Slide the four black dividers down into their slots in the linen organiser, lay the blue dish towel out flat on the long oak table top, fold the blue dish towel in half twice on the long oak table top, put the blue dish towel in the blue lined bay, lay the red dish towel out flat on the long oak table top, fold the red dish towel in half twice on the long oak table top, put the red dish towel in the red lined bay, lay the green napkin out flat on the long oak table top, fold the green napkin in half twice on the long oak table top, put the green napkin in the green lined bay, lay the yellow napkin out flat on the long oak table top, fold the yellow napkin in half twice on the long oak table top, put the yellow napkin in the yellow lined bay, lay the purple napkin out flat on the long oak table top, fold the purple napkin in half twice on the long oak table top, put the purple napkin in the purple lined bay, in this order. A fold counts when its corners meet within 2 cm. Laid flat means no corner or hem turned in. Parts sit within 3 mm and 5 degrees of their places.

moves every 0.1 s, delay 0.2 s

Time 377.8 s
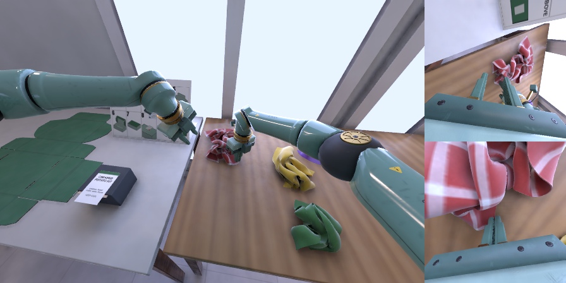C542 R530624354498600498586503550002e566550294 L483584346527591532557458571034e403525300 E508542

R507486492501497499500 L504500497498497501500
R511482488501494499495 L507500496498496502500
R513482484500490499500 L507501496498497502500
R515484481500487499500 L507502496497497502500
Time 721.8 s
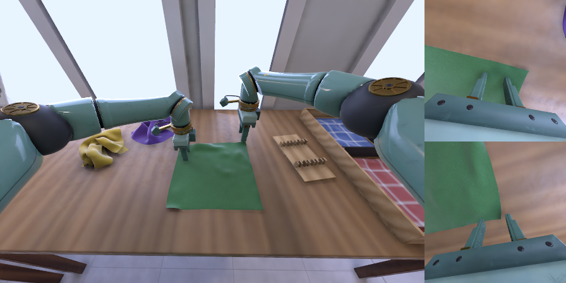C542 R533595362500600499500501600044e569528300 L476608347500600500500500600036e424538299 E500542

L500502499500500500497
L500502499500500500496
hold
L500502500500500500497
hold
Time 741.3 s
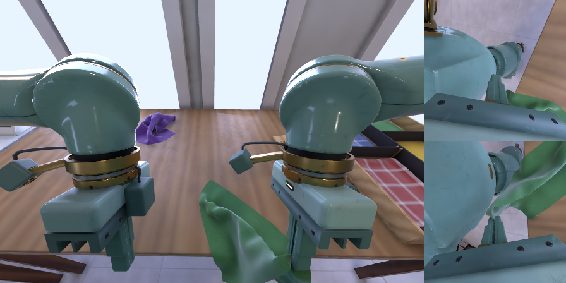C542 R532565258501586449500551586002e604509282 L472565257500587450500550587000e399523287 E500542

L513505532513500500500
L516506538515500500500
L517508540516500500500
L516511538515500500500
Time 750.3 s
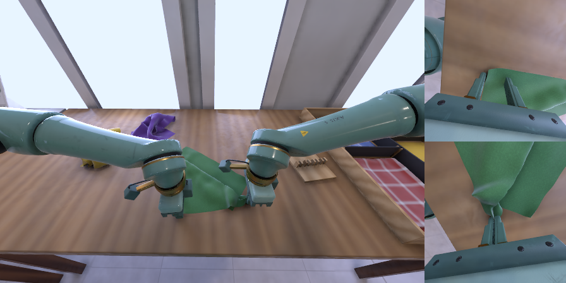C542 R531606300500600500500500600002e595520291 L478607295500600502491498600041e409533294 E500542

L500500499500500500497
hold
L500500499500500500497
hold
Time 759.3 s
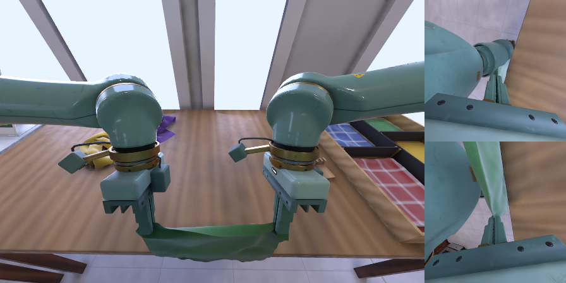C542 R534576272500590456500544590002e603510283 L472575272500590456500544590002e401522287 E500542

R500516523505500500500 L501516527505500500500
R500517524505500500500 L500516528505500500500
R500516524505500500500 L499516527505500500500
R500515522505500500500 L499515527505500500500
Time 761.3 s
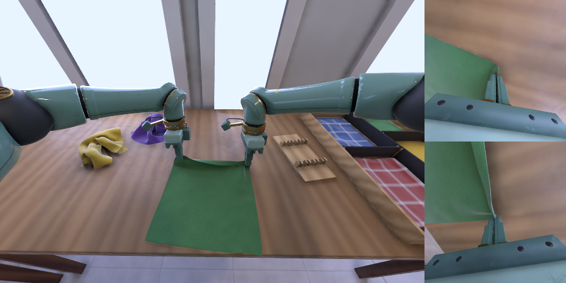C542 R534602333501598482500518598002e583523296 L472601338500598482500518598002e422531298 E500542

R499503530505500500500 L500505531505500500500
R500503531505500500500 L500505530505500500500
R500503530504500500500 L501504528504500500500
R500502522503500500500 L501502522503500500500
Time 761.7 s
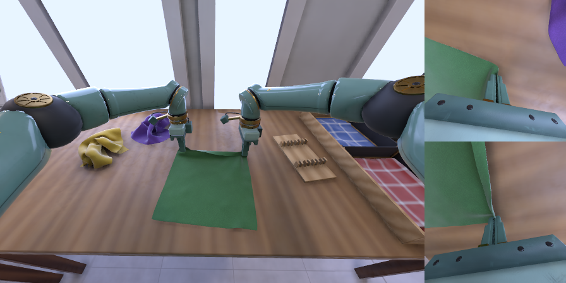C542 R533604347501599488500512599002e576528299 L472603352500599488500512599002e432535300 E500542

R500502513503500500500 L501500514
R500501506 L501500506502500500500
hold
L500499500
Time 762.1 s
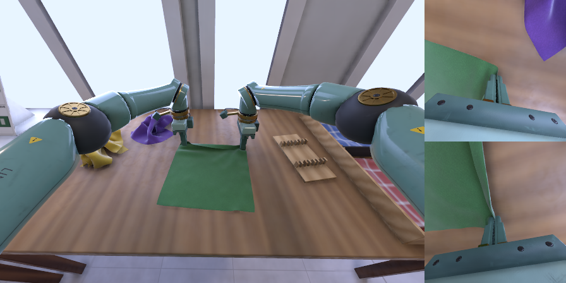C542 R534606357501600492500508600002e569532300 L473605362501600491500509600002e443539301 E500542

hold
hold
hold
R500499502501500500500 L500499500501500500500
R500499504502500500500 L499499499502500500500
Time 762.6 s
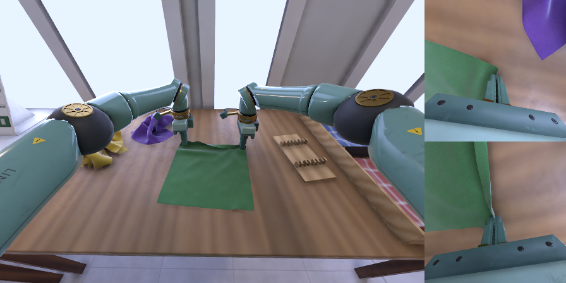C542 R534606358501600493500507600002e568533300 L473605362500600493500507600002e443539301 E500542

R500500506503500500500 L499500499503500500500
R499500507505500500500 L499500499504500500500
R500500506504500500500 L500500499504500500500
R500499505503501500500 L500499499503500500500
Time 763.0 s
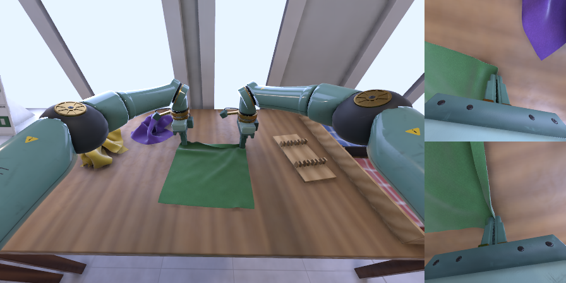C542 R534606359501600495500505600002e568533300 L472605362500600495500505600002e440538301 E500542

R500499502
R500499500501500500500
hold
hold
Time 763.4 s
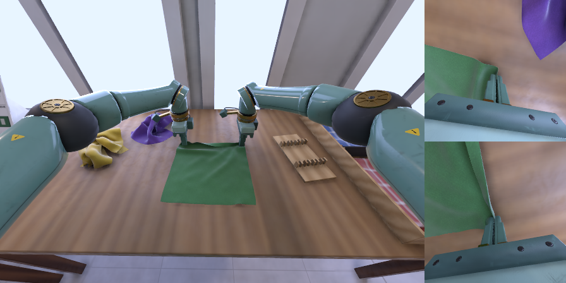C542 R533606361501600499500501600002e568533300 L472605362500600499500501600002e437537301 E500542

R500499499500500500538 L500500499500500500538
hold
L500499499
hold
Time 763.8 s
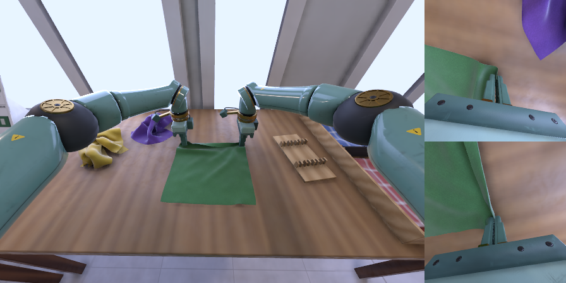C542 R534606361501600499500501600016e568533300 L472605362500600499500501600019e437537301 E500542

hold
hold
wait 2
R501499501502500500500 L499500501502500500500
R501500502504500500500 L498500502504500500500
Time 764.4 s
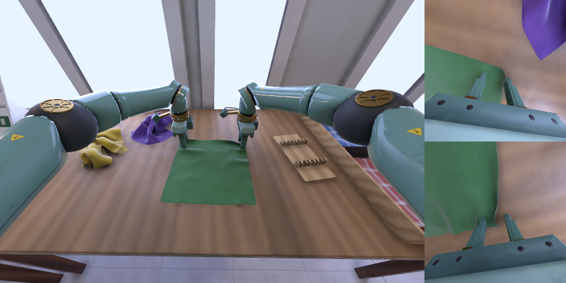C542 R534606361501600500500500600040e568533300 L472605362500600499500501600040e436537301 E500542

R502500504507500500500 L497500504507500500500
R503499507508500500500 L496500507509500500500
R502499510506500501500 L496500509507500500500
R502500511504500500500 L497500511504500500500
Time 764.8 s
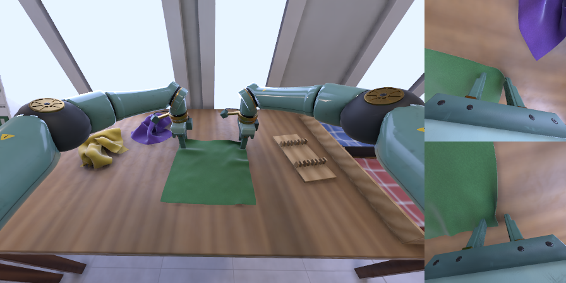C542 R534606363501600507500493600040e571532300 L471606364500600507500493600040e433537301 E500542

R501501512503500500500 L499500512502500500500
R501500512502500500500 L500499512502500500500
R500499513502500500500 L501500512502500500500
R500499513503500500500 L501500512502500500500
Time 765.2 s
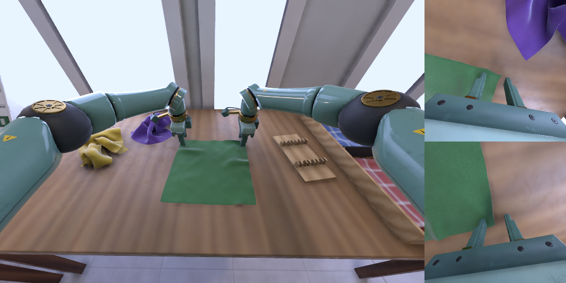C542 R535607368500599513500487599040e571533300 L470606369500599513500487599040e433538301 E500542

R500501512 L500501511502500500500
R500501510 L500501508
R499502507 L500501506
R500502505 L500501504
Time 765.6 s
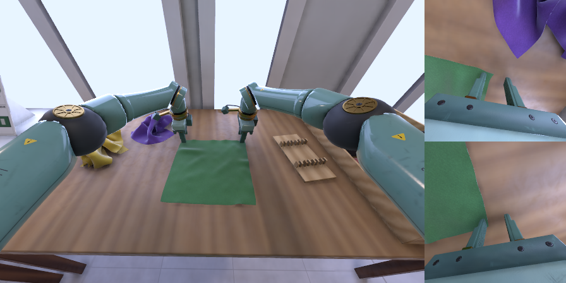C542 R535607374500599515500485599040e565536301 L471606374500599515500485599040e439540301 E500542

L500501502
hold
hold
R500499501500500500504 L500498501500500500504
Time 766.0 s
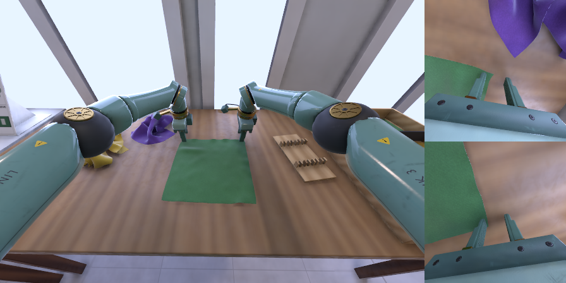C542 R535607376500599515500485599040e561539301 L471606375500599515500485599040e443541301 E500542

R500495501 L500494501
R499487498 L500487499
R499480495 L500480495500500500500
R498479489498500500500 L501479489498500500500
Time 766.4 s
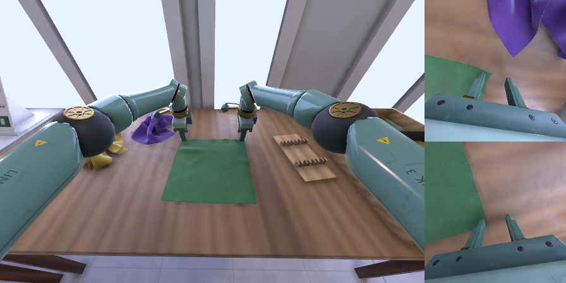C542 R535605376500599515500485599044e561538301 L471605375500599515500485599044e443541301 E500542

R497482484495500500500 L502481485495500500500
R497484482494500500500 L502484483494500500500
R497485482494500500500 L502485483495500500500
R498488487496500500500 L502488486496500500500
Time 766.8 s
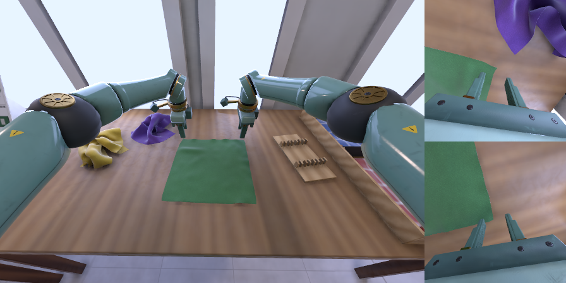C542 R534597371500599511500489599044e565532300 L471596371500599510500490599044e439535301 E500542

R499492492497500500500 L501493491497500500500
R499496496 L501496495498500500500
R499499498 L500498498
hold
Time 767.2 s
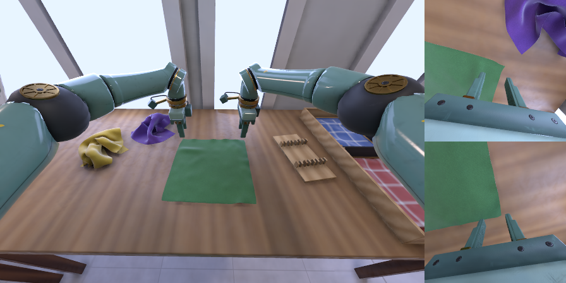C542 R533593366500600505500495600044e567527300 L472592366500600505500495600044e436531300 E500542

hold
hold
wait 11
R500502500 L501502499
R501506500499500500500 L502506499499500500500
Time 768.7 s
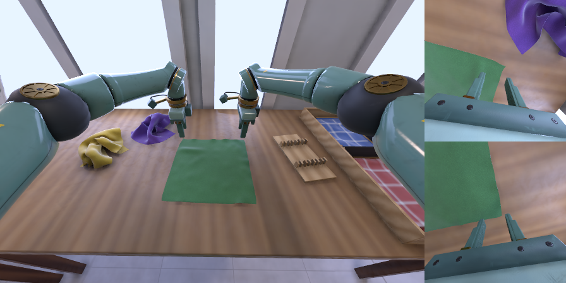C542 R533593366500600505500495600044e566527300 L472592366500600505500495600044e437530300 E500542

R501511501498500500500 L503512500498500500500
R501515501497499500500 L504516502497500500500
R500518501496500500500 L504518502497500500500
R500519501497500500500 L503519502497500500500
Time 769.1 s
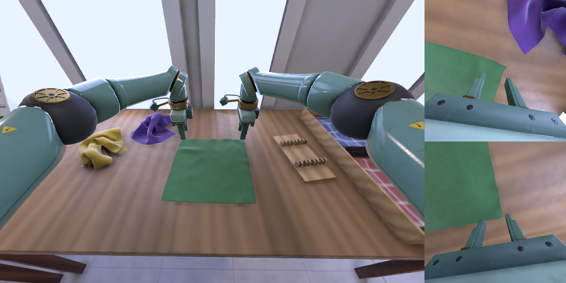C542 R533597366500600502500498600044e565529300 L473596366500600503500497600044e439533301 E500542

R500518500498500500500 L502519501498500500500
R501517500 L501517501499500500500
R500512500 L500513500
R499507500 L501508499
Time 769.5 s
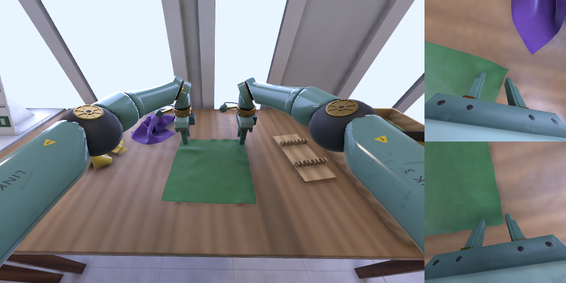C542 R533605367500600498500502600044e559537301 L474605367500600498500502600044e447540301 E500542

L500503499
hold
R500501500 L500502500
hold
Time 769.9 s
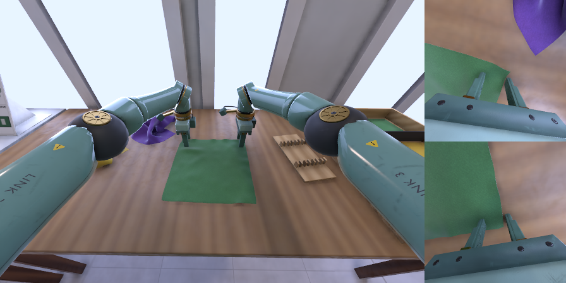C542 R533608367500600498500502600044e558540301 L474607367500600499500501600044e449543301 E500542

hold
hold
R500502500
hold
R500502499
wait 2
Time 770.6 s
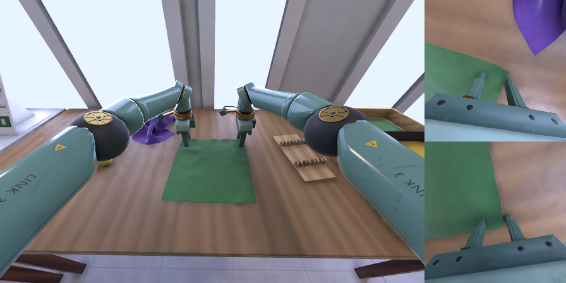C542 R533608367500600498500502600044e558540301 L474607367500600499500501600044e450543301 E500542

hold
R500502500500500500497 L500502499499500500497
hold
R500502500500500500497 L500502499500500500497
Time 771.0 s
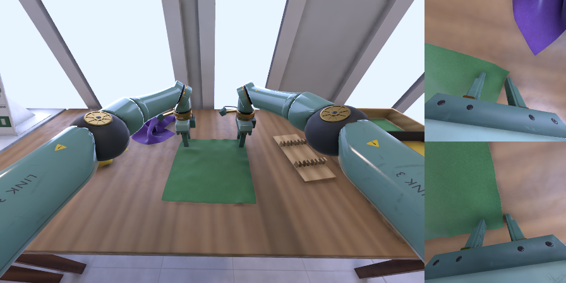C542 R533608367500600498500502600044e558540301 L474607367500600499500501600042e450543301 E500542

hold
R500502500500500500497 L500502499499500500497
hold
R501502501501500500497 L500502499499500500497
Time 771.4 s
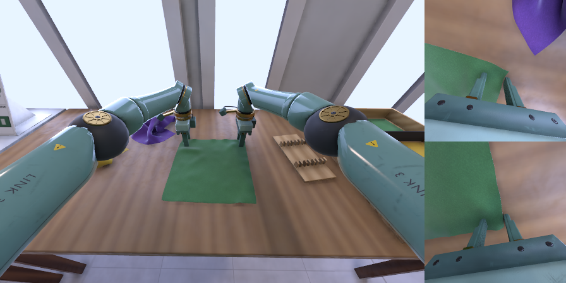C542 R533608367500600498500502600035e558540301 L474607368500600499500501600035e450543301 E500542

hold
R500502501500500500497 L500502499500500500497
hold
R500502500500500500497 L500502499499500499497
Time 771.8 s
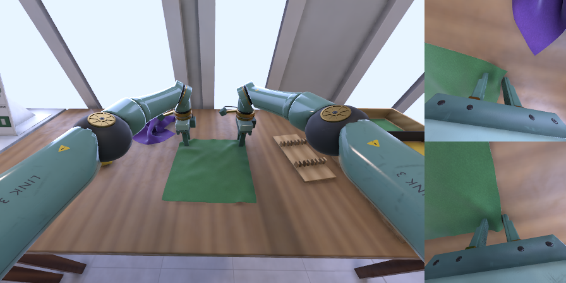C542 R533608367500600498500502600029e558540301 L474607368500600498500502600029e451543301 E500542

hold
R500502501501500500497 L500502499500500500497
hold
R501502500500500500497 L500502499499500500497
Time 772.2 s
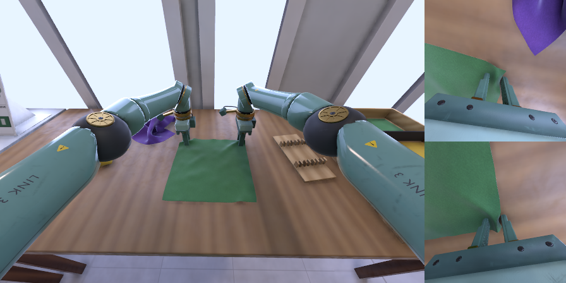C542 R533608367500600497500503600024e558540301 L474607368500600498500502600023e451543301 E500542

hold
R501502500500500500497 L500502499500500500497
L500502499500500500500
R500502501501500500497 L500502499499500500497
